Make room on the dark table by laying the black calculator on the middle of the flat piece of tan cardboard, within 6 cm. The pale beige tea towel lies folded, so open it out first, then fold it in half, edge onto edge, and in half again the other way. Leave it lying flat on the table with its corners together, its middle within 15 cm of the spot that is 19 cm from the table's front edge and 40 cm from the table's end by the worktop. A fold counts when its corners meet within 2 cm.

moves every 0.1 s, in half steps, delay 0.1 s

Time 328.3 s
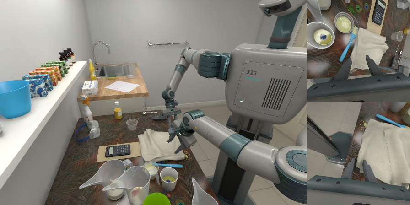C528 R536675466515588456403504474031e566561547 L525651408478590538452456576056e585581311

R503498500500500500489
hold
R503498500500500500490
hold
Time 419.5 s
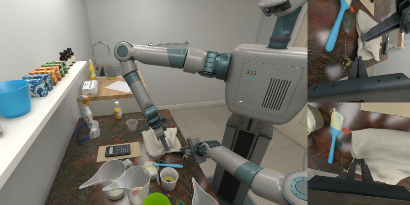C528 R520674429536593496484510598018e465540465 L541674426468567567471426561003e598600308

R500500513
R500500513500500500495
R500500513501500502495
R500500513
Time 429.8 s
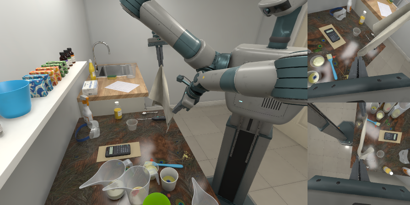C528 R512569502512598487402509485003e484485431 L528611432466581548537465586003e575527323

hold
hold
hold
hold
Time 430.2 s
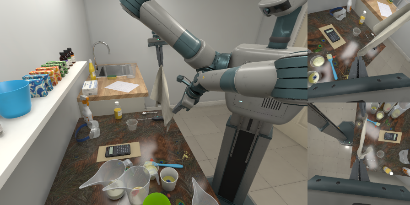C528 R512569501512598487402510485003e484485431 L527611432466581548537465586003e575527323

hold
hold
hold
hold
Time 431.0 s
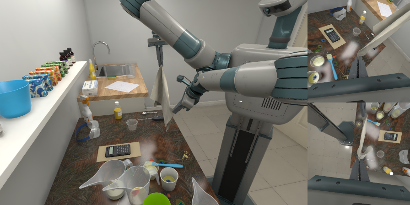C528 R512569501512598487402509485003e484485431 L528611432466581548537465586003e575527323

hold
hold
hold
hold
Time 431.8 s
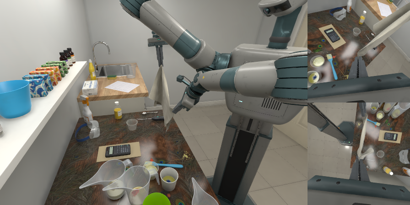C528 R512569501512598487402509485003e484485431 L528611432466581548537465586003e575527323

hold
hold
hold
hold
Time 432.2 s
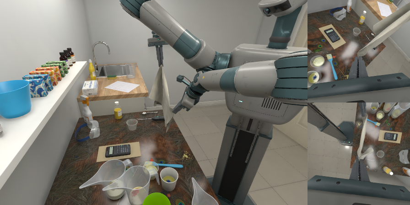C528 R512569501512598487402509485003e484485431 L528611432466581548537465586003e575527323

hold
hold
hold
hold
hold
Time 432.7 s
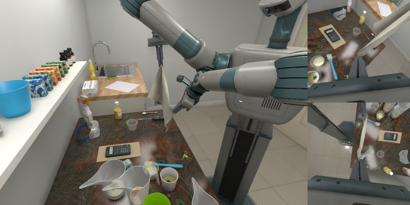C528 R512569501512598487402509485003e484485431 L528611432466581548537465586003e575527323

hold
hold
hold
R518520503507498489500e469546485 L518494493499502498500
R534544503513494476500e452576467 L532490486499504498500
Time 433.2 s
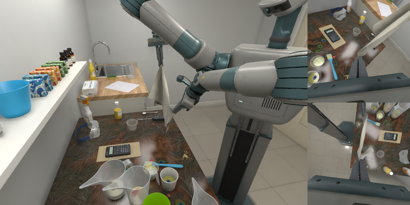C528 R512569501512598487402510485003e484485431 L528611432466581548537465586003e575527323

R547564503520492465500e444598455 L543486480497506497500
R548568501520492462500e452596452 L546484477497506497500
R548566501520494462500e463586453 L547484478497508497500
R551564504520494462500e478562456 L549482480497508497500
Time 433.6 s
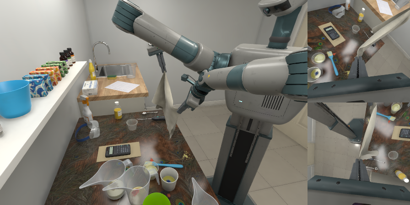C528 R519580502531595498406531483003e476498424 L534608428469582548539465585003e577524320

R548564504519494463500e489540462 L550484482497508497500
R548564504519492463500e493530464 L549484480497508497500
R547562503519492463500e491534471 L549486480497508497500
R545562501520492462500e489542475 L546486480496508495500
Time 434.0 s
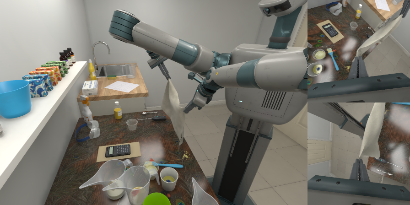C528 R527592502552585510417553484003e473507418 L542606425472583548543466584003e581520316

R543560501520492462500e485556479 L547484478496508495500
R541558502520492465500e484554484 L544484481
R528540502513494476500e488538492 L532488486499504498500
R517520501e495516497 L519494495
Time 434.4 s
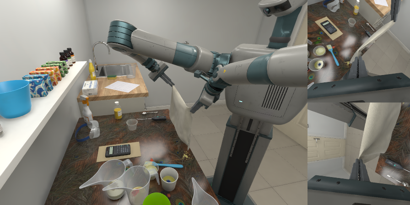C528 R534602502569569522432572488003e471516415 L549603421476585548545466583003e585516313

hold
hold
hold
hold
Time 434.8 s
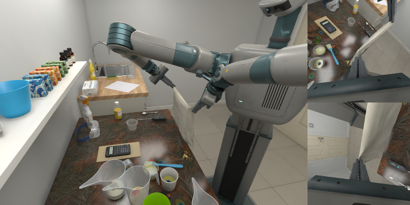C528 R535604503571567524434574489003e470517415 L551603421476585548546467582003e586515312

hold
R503498500 L502500499
R503498500
hold
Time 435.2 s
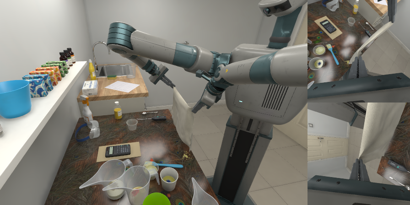C528 R535604502571567524434574489003e470517415 L550603421477585548546466582003e586515312

hold
R503498500
hold
hold
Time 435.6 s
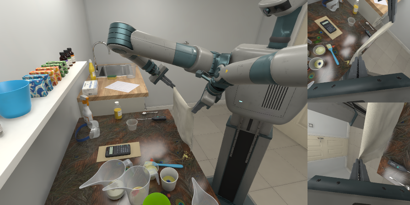C528 R535604502571567524434574489003e470517415 L550603420477585548546466582003e586516312

hold
hold
hold
hold
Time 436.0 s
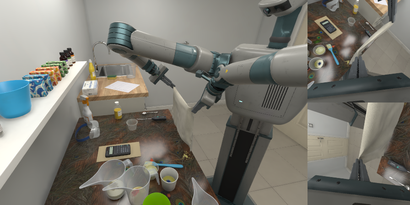C528 R535604502571567524434574489003e470517415 L550603420477585548546466582003e586516312

hold
hold
hold
hold
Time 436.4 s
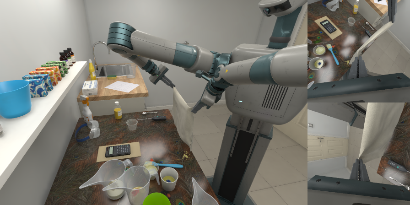C528 R535604502571567524434574489003e470517415 L550603420477585548546466582003e586516312

hold
hold
hold
hold
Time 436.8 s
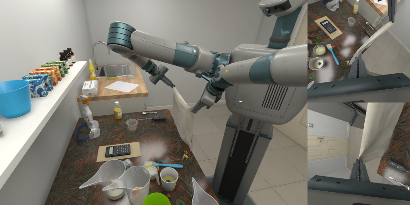C528 R535604502571567524434574489003e470517415 L550603420477585548546466582003e586516312

hold
hold
hold
R498518501e498500510 L499508498
R494538500e495500519 L493518498
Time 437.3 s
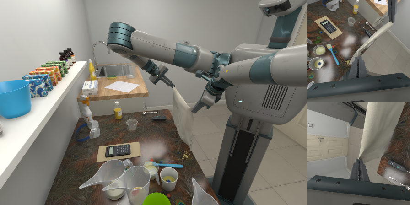C528 R535604502571567524434574489003e470517415 L550603420477585548546466582003e586516312

R482550497e495500525 L482526497498502501500
R471550496e495500522 L472530498497504503500
R456544495e497494521 L458532494497504505500
R448542494e498490523 L450536493496506508500
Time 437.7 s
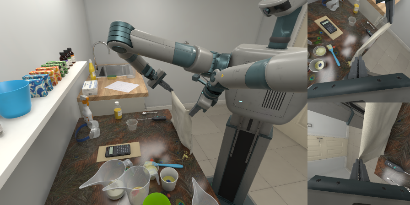C528 R531612502571566524434574489003e469517419 L546608420477585547548468582003e584518312

R440542493e499490527 L441540492496506511500
R438546492e497494534 L438546492496508514500
R437550493e494500539 L437550493494508515500
R437556493e492506543 L437554493494508515500
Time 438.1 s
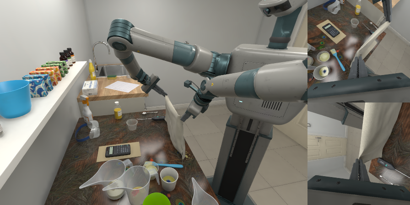C528 R521620500571566524434574489003e469515424 L536616419474584547553472580003e581524314

R436562496e489514549 L437560493494508515500e479560512
R438566495e489522552 L437566493496508514500e483592501
R437568493e488526557 L438568492495506512500e486618493
R435570492e488530560 L437568490495506512500e490618498
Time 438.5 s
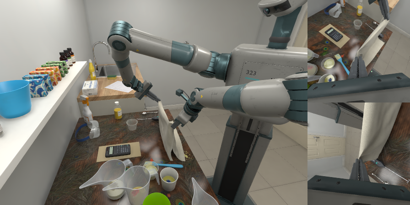C528 R510630500571566524434574489003e467517432 L525625418470584546558478578003e578534316

R435570492e489536564 L438568492495506512500e494618505
R437570493e490540569 L437570493495506512500e496620508
R438572495e491546570 L438570495495506512500e500618513
R441566495e493548569 L440566493495506512500e501606517
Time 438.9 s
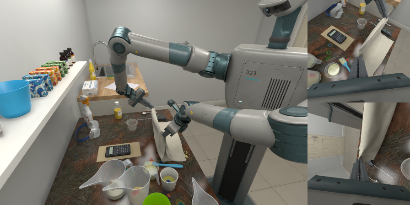C528 R497644498571566524434575489003e465523443 L512639416466583545563485576003e576554316

R459546498e496536548 L459544495496504511500e500572518
Re498522525 L480522498
hold
hold
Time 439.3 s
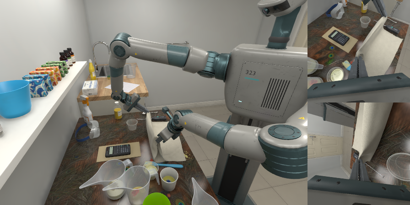C528 R490651497571566524434574489003e464529452 L505647415463582544566490574003e577568318

hold
hold
hold
hold
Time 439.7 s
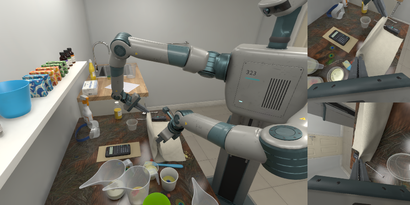C528 R490651497571567524434574489003e464529452 L505647415462582544566490575003e577569318

hold
hold
L503496500
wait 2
R513506502495502507500e505492525 L514508504
R529520504489506517500e515474561 L529522507
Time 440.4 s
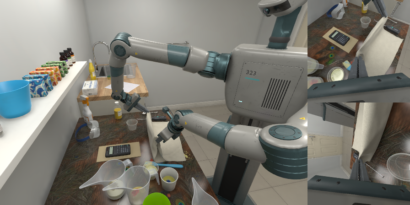C528 R490651497571567524434574489003e464529452 L505646415462582544566490575003e577568318

R546534505482510525500e522470588 L543538508
R554542505479512528500e525478594 L549546511
R551546504478512526500e524490587 L547552510
R544548505479510525500 L543556508e523572499
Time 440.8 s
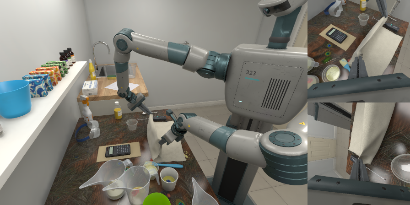C528 R496656498563576514425564486003e468524464 L511652417462582544566490575003e579573317

R539550503481510524500 L538560505e530586501
R538550505481510524514 L539562506499500498514
R531540503486508520500 L531548505
R521524503 L521528503
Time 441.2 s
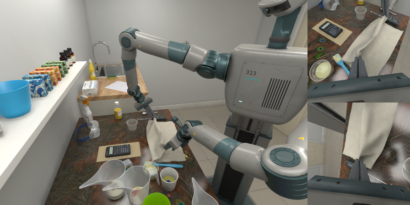C528 R503665499551586501415551484017e472524478 L517662418462582544566490575007e583586316

hold
R503498500500500500517 L504500499500500500517
R502496499500500500500 L503498500
R503496500500500500503 L503498500500500500503
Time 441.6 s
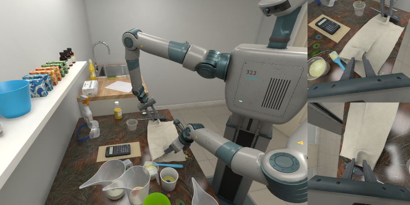C528 R505668499547588497413546484034e474526484 L520666418463582543566490575034e585589317

R500480503 L507484496
R498454507500500500503 L518462487501500502503
R496436508 L529448478
R504434507501502502503 L538448473500500500511
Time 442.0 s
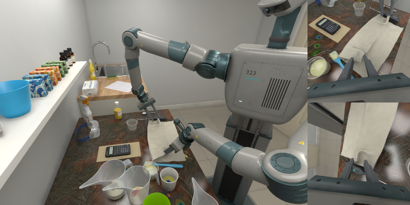C528 R505666499547588497413546484040e474523483 L520664417463582543566490575040e585588315

R512450505505510506500 L552466475492502496500
R524468506512520511503 L565486481481502493511
R536488506517530514500 L581510484470502486500e473462515
R545500507519534516504 L593528489465502483500e469480531
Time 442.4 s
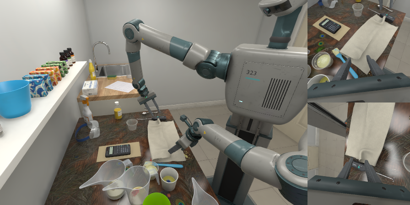C528 R506656500544590497411544490046e477514481 L528657413464584540566492575062e587583310

R551508504520536517500 L579530488470502486500e478496529
R552508503520536517503 L550518494482502491500e488506520
R552508503521536519500
R552508503521536519503
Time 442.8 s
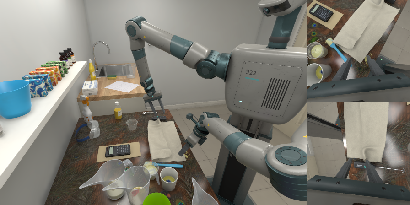C528 R514657501534594499407534514053e480511486 L541662411471592526566500575062e583582314

R554508505521536519500
R553508507520534517503
R553508507521534516500
R552508506521534516503
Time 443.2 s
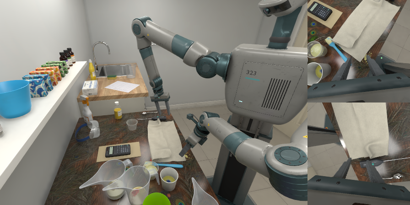C528 R521659502525597504409522535059e488511498 L542662411472593525566500575062e583581314

R554508505521536516500
R554508505520536517500
R545506504517528514500
R527502501509516508500
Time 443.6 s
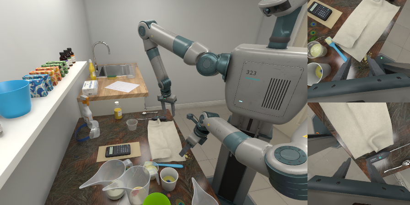C528 R531661503516598513418506558062e495515509 L542662411472593525566500575062e583581314

R511500501
hold
R503498500500500500500
R503498500
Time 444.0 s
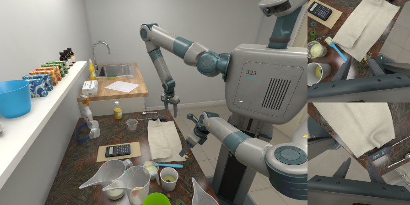C528 R534661503514598516423500563062e496518512 L542662411472593525566500575062e583581314

hold
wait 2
L506500500
hold
hold
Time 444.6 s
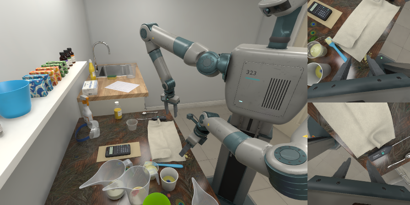C528 R534661503514598516423500563062e496518512 L542662411472593525566500575062e583581314

hold
R504504502 L500504503498500501503
R510532502500498500500 L492530512498498501500e508550519
R515564506500496500500 L484556521e514582532
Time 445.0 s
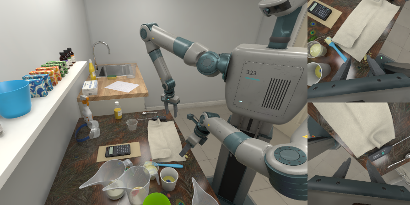C528 R534662503514598516423500563062e496518512 L542663411472593525566500575065e583582314

R514574504 L485566523500496500500e524596532
R511564504 L489556515500498500500e528584526
R506548500e471560485 L496544508
R506538500e473550481 L501536502
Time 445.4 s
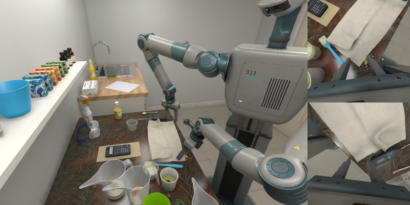C528 R536673504514598516422501562062e492532513 L539673414472593524565500576065e587596319

R504524499e478536480 L504524499
Re489516491
hold
L501502502
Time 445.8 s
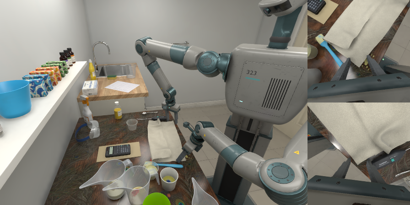C528 R536677504513598517422500562062e488538510 L539677414471593525565500576065e589600320

R503502500500500500490 L501502502500500500489
hold
hold
L501502502500500500497
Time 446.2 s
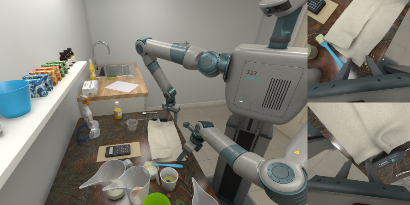C528 R536677504513598517422500562052e488538510 L539677414472593525565500576054e589601320

hold
hold
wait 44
R503502500500500500490 L500502503500500500490
hold
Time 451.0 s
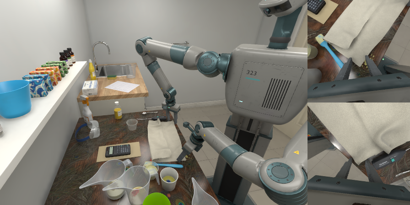C528 R536677504513598517422500562052e488538510 L539677414472593524565500576052e589600320

hold
R503502497500500500497
hold
R502502499500500500503
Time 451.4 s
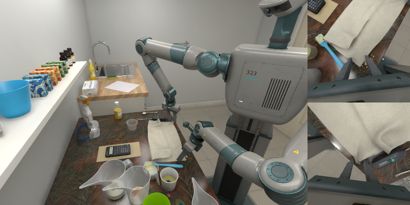C528 R536677504513598517422500562039e488538510 L539677414472593524565500576049e588600320

hold
hold
R503502500500500500490 L501502504501500502490
hold
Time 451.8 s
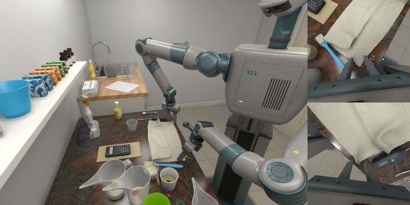C528 R536677503513598517422500562041e488538510 L539677414472593524565500576032e588600320

R503502500500500500497
hold
hold
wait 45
R502502499498500501490 L501502504500500500490
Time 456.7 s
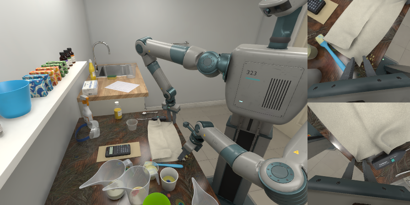C528 R536677503513598517422500562030e488538510 L539677414472593524565500576032e588600320

hold
L501502504500500500497
hold
R502502499
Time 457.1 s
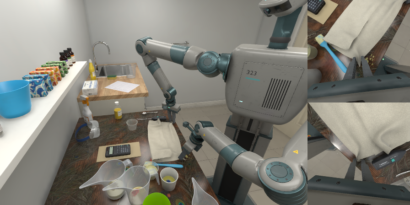C528 R536677503513598516422500562020e488538510 L539677415472593524565500576020e588600320

R502502499500500500490 L501502504501500502490
hold
hold
hold
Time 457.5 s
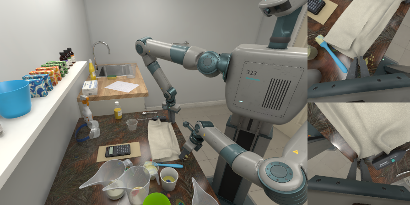C528 R536677503513598516422500562013e488539510 L539677415472593524565500576010e588601320

R502502499500500500494 L503502503500500500495
R502502499500500500494 L503502503500500500495
R503502497500500500495 L501502502
hold
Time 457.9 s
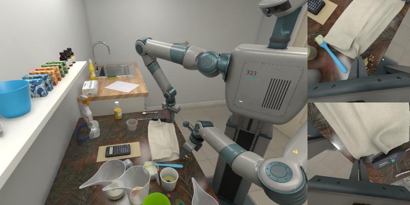C528 R536677503513598517422500562002e488539510 L539677415472593525565500576003e588601320

hold
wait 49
R502502499499500498516
R502500499499500498533
R506496495
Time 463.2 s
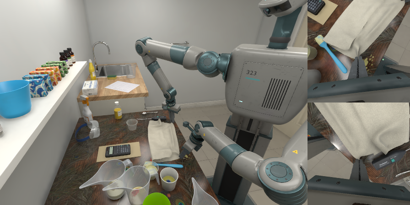C528 R536677503512598517422499562011e488538510 L539677415472593525565500576003e588601320

R504494499500500500515
R503486500
R502478499500500500514
R499470496
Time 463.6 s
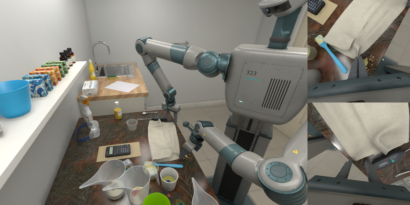C528 R536676502513598516422500562050e488538510 L539677415472593525565500576003e588601320

R498468494
R499476496
R500488497
hold
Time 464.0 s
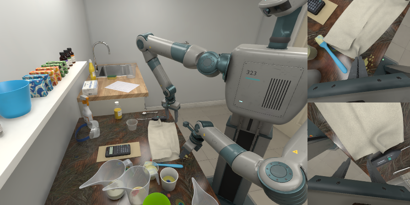C528 R535672502513598516422500562064e490532511 L539677415472593525565500576003e588601320

hold
hold
R504500492500500500513
R504502483500500500520
R506510479
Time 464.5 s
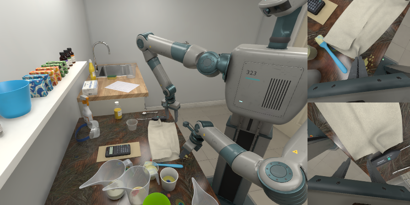C528 R535671501513598516422500562064e490532511 L539677415472593525565500576003e588601320

R504518483
R502530490
R502534496
R502526499
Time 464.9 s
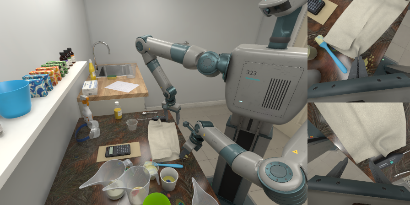C528 R536673498514598516422501562084e488536510 L539677415472593525565500576003e588601320

R502514499
hold
R503502500500500500488
hold
